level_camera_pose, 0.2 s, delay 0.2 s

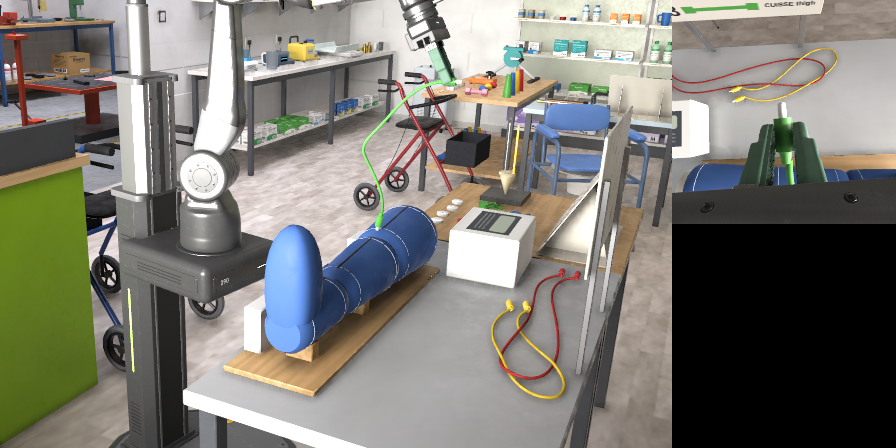R 232 185 1530, 43 88 -20, -40 -1 -91, 15. Base. Camera 737, 1 31 95, 100 -3 0
R558546633543588480460499409015 B500500500

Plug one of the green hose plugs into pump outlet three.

R565544660546587483465500406000
